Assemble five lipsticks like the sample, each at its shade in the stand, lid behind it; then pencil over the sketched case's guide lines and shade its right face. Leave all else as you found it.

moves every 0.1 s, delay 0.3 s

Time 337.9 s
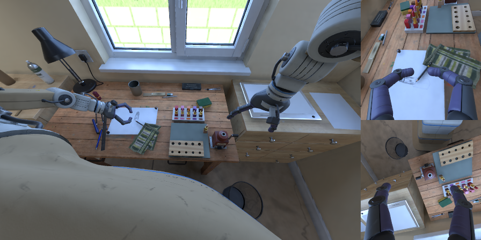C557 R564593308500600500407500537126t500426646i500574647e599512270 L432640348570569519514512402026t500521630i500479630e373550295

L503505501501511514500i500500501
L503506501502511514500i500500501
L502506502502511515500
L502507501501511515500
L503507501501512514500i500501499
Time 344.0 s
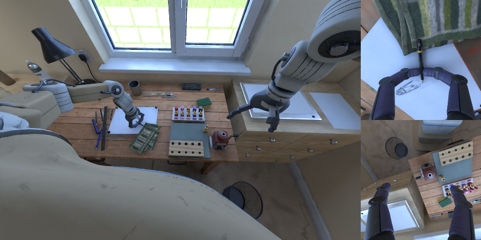C557 R564593308500600500407500537126t500426646i500574647e598512270 L433668351504600505442506419003t500512629i500492630e399568314

L500491499
L500491499
hold
hold
hold
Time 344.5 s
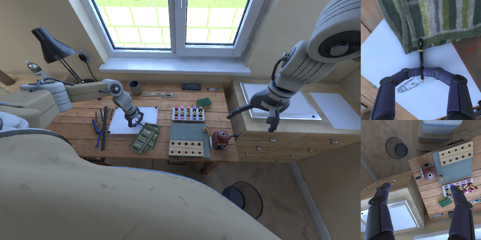C557 R564593308500600500407500537126t500426646i500574647e598512270 L433665351504600505442507419001t500511629i500493630e398567314

Lt500494498i500508496
Lt500494497i500509495
Lt500493497i500510494
Lt500493496i500511493
Lt500492496i500512492
Li500513492
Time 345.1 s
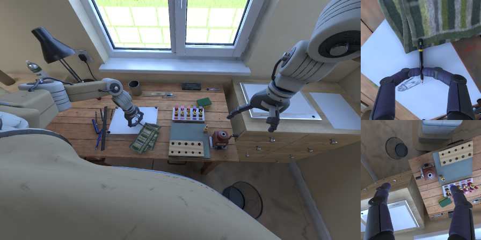C557 R564593308500600500407500537126t500426646i500574647e598512270 L433665351504600505442506419001t500511629i500493630e398567314

hold
Lt500491494i500515490
L501497499
L501492499500497496500
L501488500500494492500
L500488501500491489500
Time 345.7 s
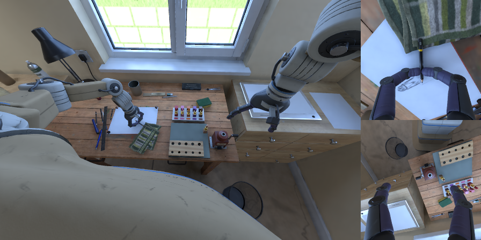C557 R564593308500600500407500537126t500426646i500574647e598512270 L433665351504600505442506419001t500510630i500493631e398567314

L501489502499489487500
L501490502499489486500
L501491502500489486500
L501492502500489486500
L502492503500488486500
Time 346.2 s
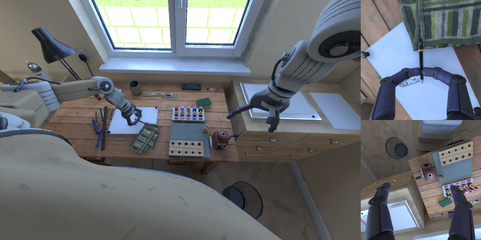C557 R564593308500600500407500537126t500426646i500574647e599512270 L434660353521598506457515411000t500510630i500493631e392564311

L502492503500488486500
L502492502500489486500
L502494502500489485500
L501495503500489485500
L502496503500488486500
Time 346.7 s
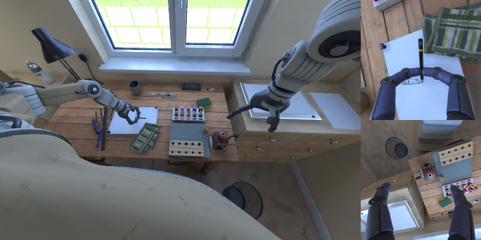C557 R564593308500600500407500537126t500426646i500574647e599512270 L435656355543590512482522404000t500510629i500494631e385563305

L502497502500488486500
L501497502501488486500
L501497502501489486500
L500498502500489486500
L500499502500489486500
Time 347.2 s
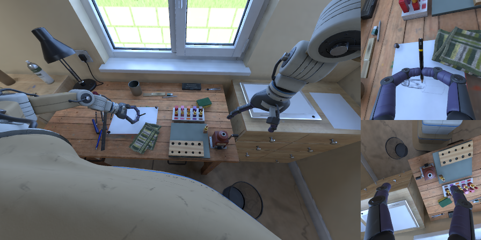C557 R564593308500600500407500537126t500426646i500574647e599512270 L436654357561576523509522403000t500510629i500494630e382564299

L499500502500488486500
L499500501500488486500
L498501500501488486500
L497501500501488486500
L497501500500488486500
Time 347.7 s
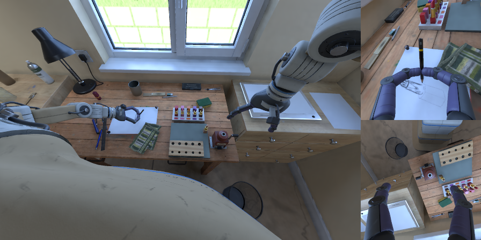C557 R564593308500600500407500537126t500426646i500574647e599512270 L436654360572559537535516408000t500510629i500494630e381570293

L497502500500488486500
L498504500500490488500
L499505500501492490500
L499503499501495494500
L500500499
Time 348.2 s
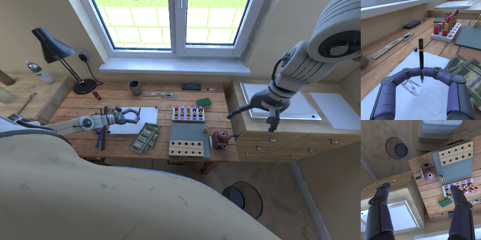C557 R564593308500600500407500537126t500426646i500574647e599512270 L434655361575540553556504417000t500510629i500494630e384580285

hold
hold
hold
L500500498
L500501499
L501502500
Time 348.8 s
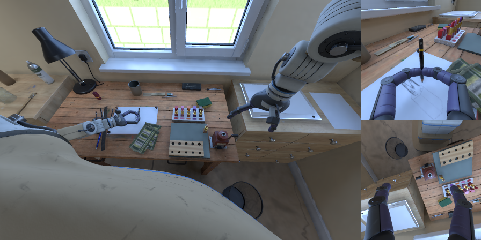C557 R564593308500600500407500537126t500426646i500574647e599512270 L434657361575534558561500421000t500510629i500494630e388585283

L501501500
L500501499
L500501499
hold
L500498499
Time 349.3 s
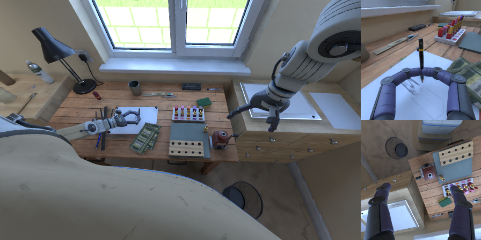C557 R564593308500600500407500537126t500426646i500574647e599512270 L434658362575534557561500421000t500510629i500494630e390586284

hold
L500499499
hold
hold
hold
L501499499
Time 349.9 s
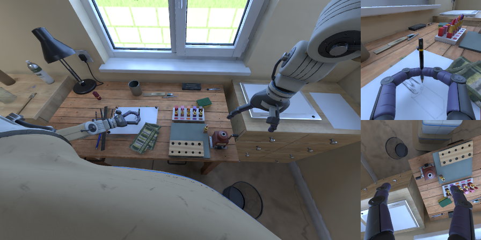C557 R564593308500600500407500537126t500426646i500574647e599512270 L433659362575534557561500421000t500510629i500494630e391586284

hold
hold
hold
hold
hold
L500499498
hold
L501498499
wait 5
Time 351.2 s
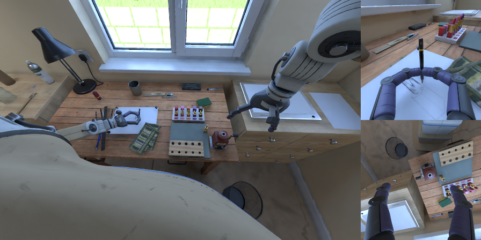C557 R564593308500600500407500537126t500426646i500574647e598512270 L433659362575534557561500421000t500510629i500494630e391587285

L500498498
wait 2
L500498498
hold
L500498497t500491494i500513492
L500498496
L500498496
L500499496
L501499496
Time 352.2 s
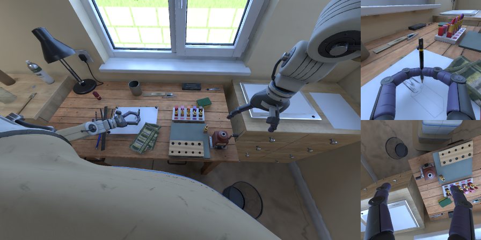C557 R564593308500600500407500537126t500426646i500574647e599512270 L433659361575534557561500421000t500510629i500494630e391586284

L501498496
L500498496
L501498496
L501499496
L500499496
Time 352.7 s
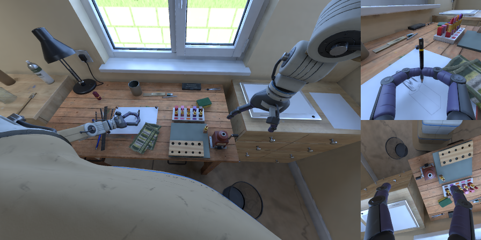C557 R564593308500600500407500537126t500426646i500574647e599512270 L433659360574534557561500421000t500510629i500494630e390586283

L500498496
L500498495
L501498496
L501498496
L501498496
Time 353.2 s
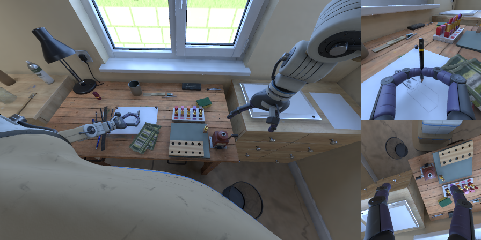C557 R564593308500600500407500537126t500426646i500574647e599512270 L433659359574534558561500421000t500510629i500494630e389586282

L500498496
L500498496
L500499496
L501499496
L501499496
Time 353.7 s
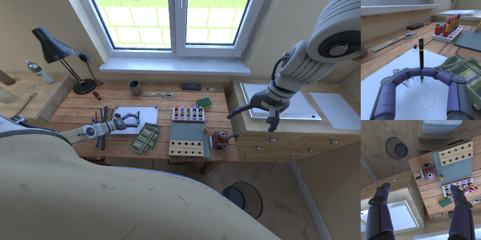C557 R564593308500600500407500537126t500426646i500574647e599512270 L433659357574534557561500421000t500510629i500494630e388586280

L500499496
L500499496
L500499496
L500499496
hold
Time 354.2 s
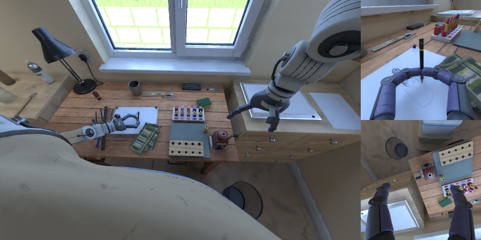C557 R564593308500600500407500537126t500426646i500574647e599512270 L433659356575534558561500421000t500510629i500494630e388586279

hold
hold
L501499498
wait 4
L500499496
L500499495
L501499495
L501499496
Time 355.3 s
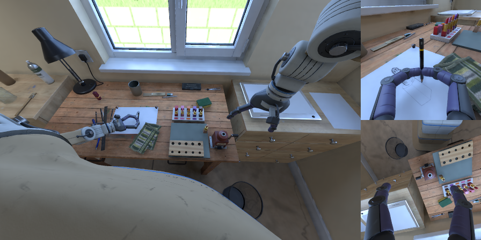C557 R564593308500600500407500537126t500426646i500574647e598512270 L433659355574534558561500421000t500510629i500494630e387586279

L500499496
L500499495
L500499494
L500498494
L501498495
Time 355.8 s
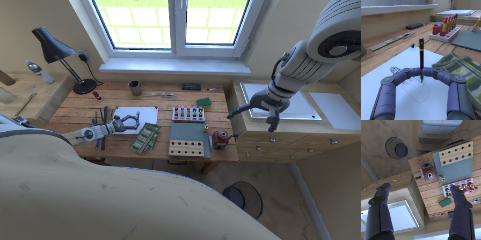C557 R564593308500600500407500537126t500426646i500574647e599512270 L433659353574534558561500421000t500510629i500494630e387585278

L501498496
L501498496
L500498496
L500498496
L501499496
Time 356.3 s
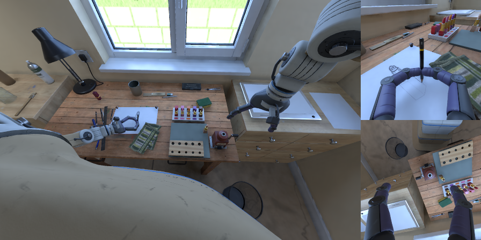C557 R564593308500600500407500537126t500426646i500574647e599512270 L433659351574534558561500421000t500510630i500494630e386585276

L501499495
L500498495
L500498495
L501498496
L500498498
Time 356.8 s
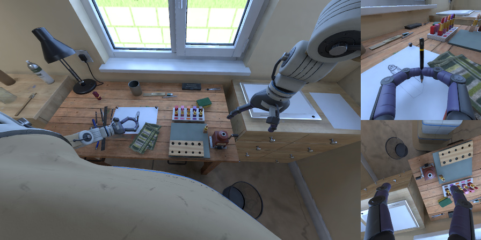C557 R564593308500600500407500537126t500426646i500574647e599512270 L433659350574534558561500421000t500510630i500494630e385585275

hold
L499499499
L498499498
L497498497
L497498497
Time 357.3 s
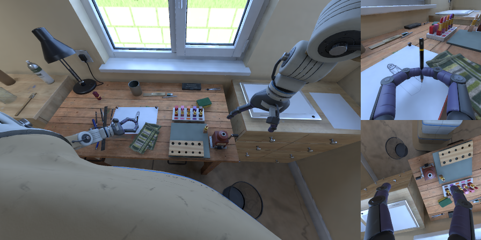C557 R564593308500600500407500537126t500426646i500574647e599513270 L433659349574534558561500421000t500510630i500494630e385585274

L497498498
L497498498
L497498498
L498498498
L498498498
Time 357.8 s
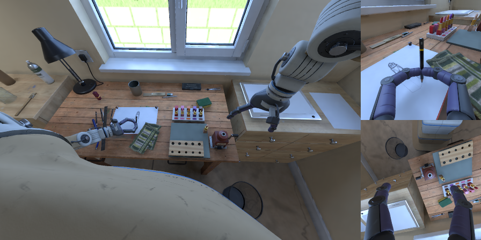C557 R564593308500600500407500537126t500426646i500574647e599513270 L431659348575534557561500421000t500510630i500494630e384584274

L498498498
L498498498
L498499498
L498499498
L498498497
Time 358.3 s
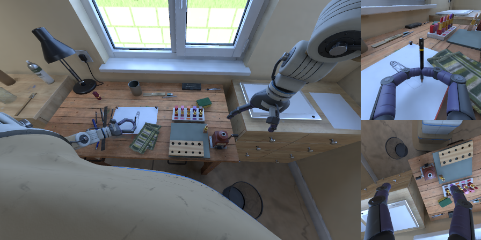C557 R564593308500600500407500537126t500426646i500574647e599513270 L430659348574534558561500421000t500510630i500494630e384584273

hold
hold
hold
hold
hold
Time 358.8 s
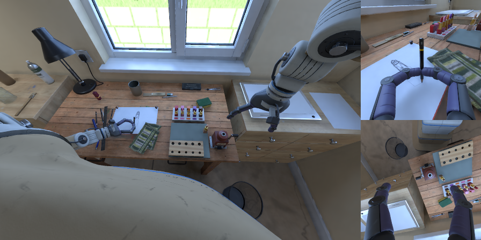C557 R564593308500600500407500537126t500426646i500574647e599513270 L428659347574534557561500421000t500510630i500494630e384584273

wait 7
L501499499
hold
hold
L500498499
hold
hold
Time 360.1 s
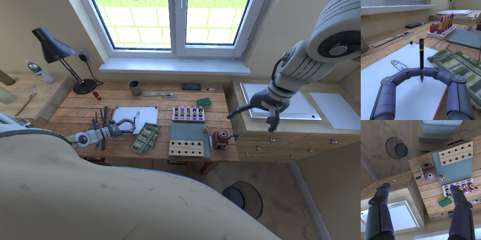C557 R564593308500600500407500537126t500426646i500574647e599513270 L429659347575534558561500421000t500510630i500494630e384584273

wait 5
L501499499
L500500499
L499500500
Lt500490493i500512493
L498499500
L497499500
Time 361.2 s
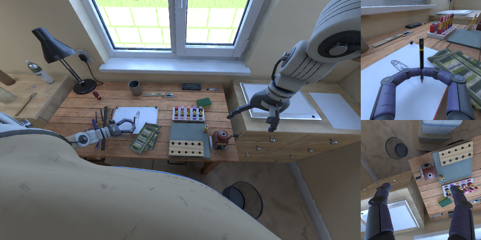C557 R564593308500600500407500537126t500426646i500574647e599512270 L428659347575534558561500421000t500510630i500494630e384584273

hold
L498499499
L498499499
L498499500
L498499500
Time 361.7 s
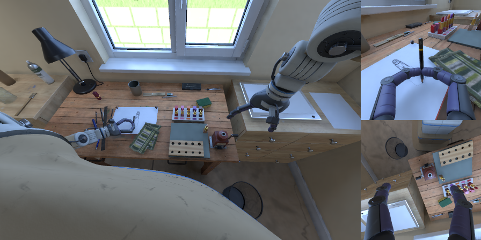C557 R564593309500600500407500537126t500426646i500574647e598513270 L427659348575534558561500421000t500510630i500494630e384584274

L497499500
hold
L498499499
L498499499
L498499500
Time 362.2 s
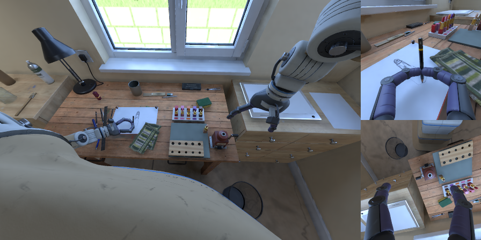C557 R564593308500600500407500537126t500426646i500574647e598513270 L426659348575534557561500421000t500510630i500494630e384584275

L498498500
L498499500
L498499500
L498498500
L498499500
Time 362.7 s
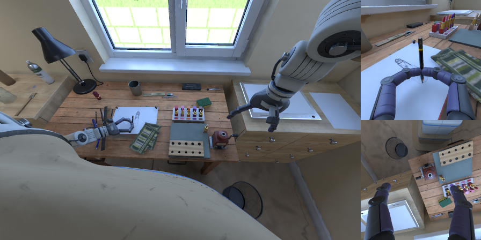C557 R564593308500600500407500537126t500426646i500574647e598513270 L425659349575534557561500421000t500510630i500494630e384584275

hold
L500498499
hold
L500499499
hold
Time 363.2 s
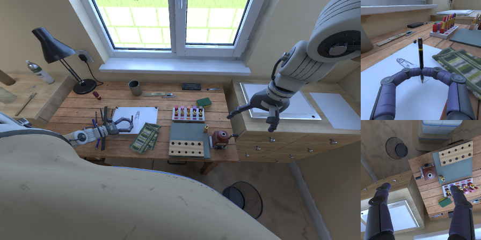C557 R564593308500600500407500537126t500426646i500574647e598513270 L424660349575534557561500421000t500510630i500494630e385584276

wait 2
Li500513492
Lt500487490i500518488
L501499500t500486489i500518487
L502499501t500485489i500519487
L501498502
L501498502
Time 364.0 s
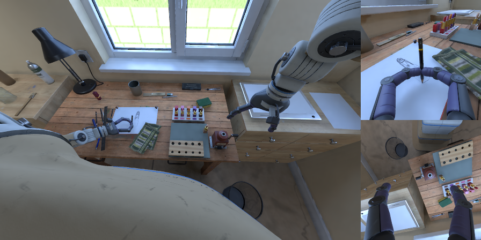C557 R564593308500600500407500537126t500426646i500574647e598513270 L424660349575534557561500421000t500510630i500494630e385584276

L501499502
L501499501
L501498501
L501498502
L501499502
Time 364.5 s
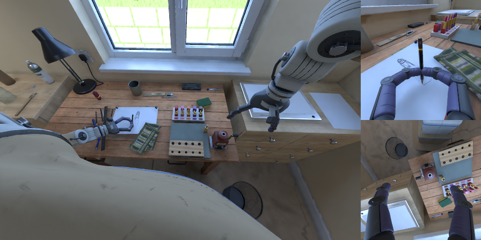C557 R564593308500600500407500537126t500426646i500574647e599513270 L425660351574534558561500421000t500509630i500494631e385584277

L501499501
L501499501
L501498502
L501498503
L500499503
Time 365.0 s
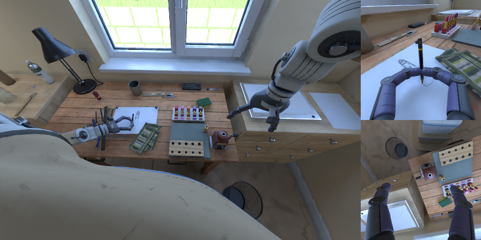C557 R564593308500600500407500537126t500426646i500574647e599513270 L425660352574534557561500421000t500509630i500494631e386585278

L500499502
L501498501
L501498501
L501499502
L501499502
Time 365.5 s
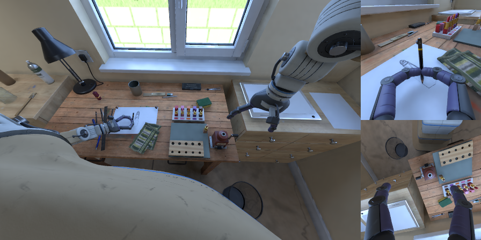C557 R564593308500600500407500537126t500426646i500574647e598513270 L425660354575534557561500421000t500509630i500494631e387585279

L501498502
L500498502
L500499502
L501499501
L501498501
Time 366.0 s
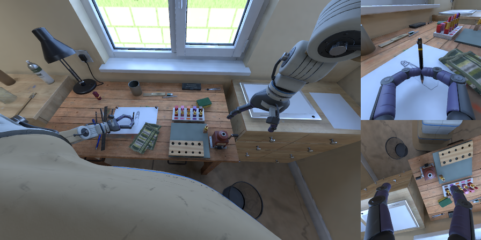C557 R564593308500600500407500537126t500426646i500574647e599513270 L425660355575534557561500421000t500509630i500494631e388585281

L500498502
L500498503
L501499502
L501498501
L501498501
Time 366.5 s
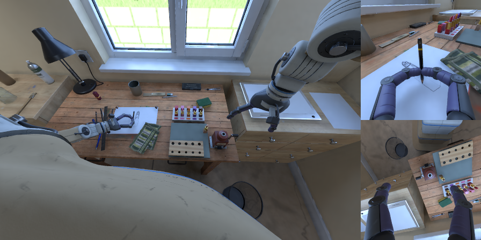C557 R564593308500600500407500537126t500426646i500574647e599513270 L425660357574534557561500421000t500509630i500494631e388586282

L501498502
L501499502
L501499502
L501498502
L500498502
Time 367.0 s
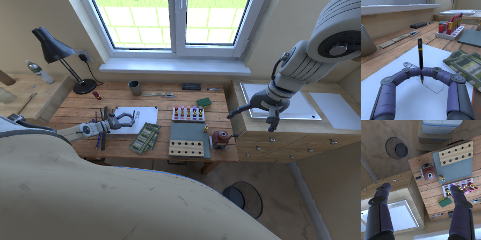C557 R564593308500600500407500537126t500426646i500574647e599513270 L425660358574534557561500421000t500509630i500494631e390586283

L500498502
L501499502
L501499501
L501498501
L501498502
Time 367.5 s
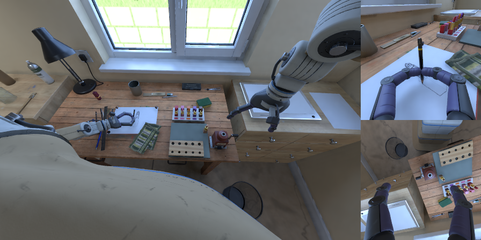C557 R564593308500600500407500537126t500426646i500574647e599513270 L425660360574534557561500421000t500509630i500494631e391586285

L501498502
L501498501
L501498501
L501499500
hold
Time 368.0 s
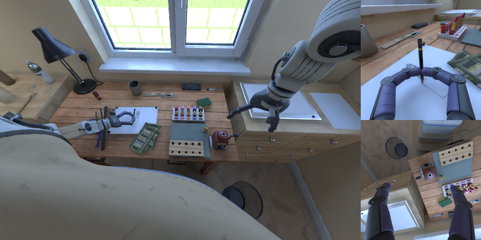C557 R564593308500600500407500537126t500426646i500574647e598513270 L425660362575534557561500421000t500509630i500494631e392586287

L501498498
hold
hold
hold
L501497499
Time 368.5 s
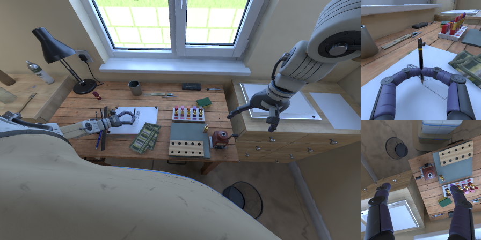C557 R564593308500600500407500537126t500426646i500574647e598512270 L425660362574534557561500421000t500509630i500494631e392586287

L501495499500499500500
L501493498502496498500
L501493497503492497500
L502494499505488496500
L502495500506486495500
L502497500506484494500
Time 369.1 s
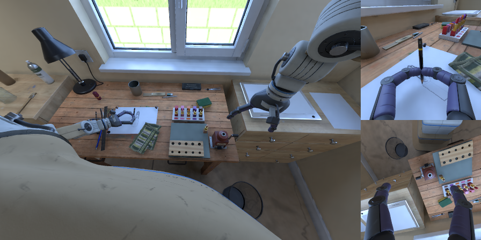C557 R564593308500600500407500537126t500426646i500574647e599512270 L425659362573533560563500422000t500509630i500494631e391586285

L502499500506484495500
L502501500505487496500
L501501499503492498500
hold
L500499499501499500500i500520486
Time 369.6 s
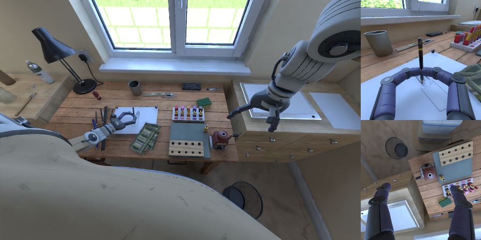C557 R564593308500600500407500537126t500426646i500574647e599513270 L425657363558521579581500441000t500509630i500494631e394593273

L501499499
hold
hold
hold
hold
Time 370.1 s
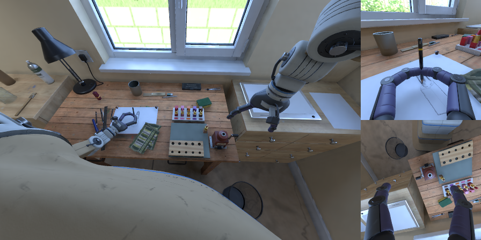C557 R564593308500600500407500537126t500426646i500574647e598512270 L425658363552517583585500447000t500509630i500494631e397596271

L500499499
hold
L500499498
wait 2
L501498499
hold
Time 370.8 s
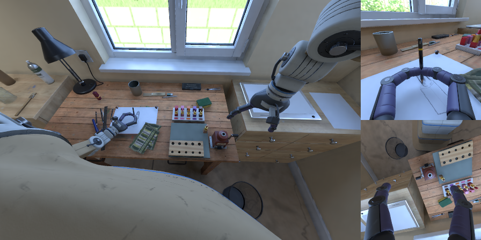C557 R564593308500600500407500537126t500426646i500574647e598512270 L425659363552517583585500447000t500509630i500494631e398596271

L501499499
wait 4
L500499499
hold
L500498499
hold
hold
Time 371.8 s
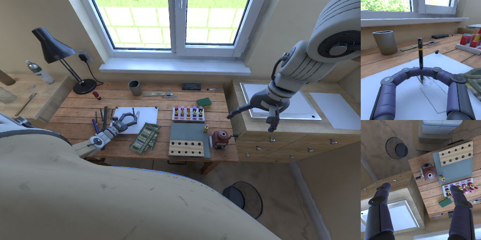C557 R564593308500600500407500537126t500426646i500574647e598512270 L425659363552517583585500447000t500509630i500494631e398596271

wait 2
L501498499
hold
L500498499
hold
L499499499
L498499498
L498500498
L498500498
L498499497
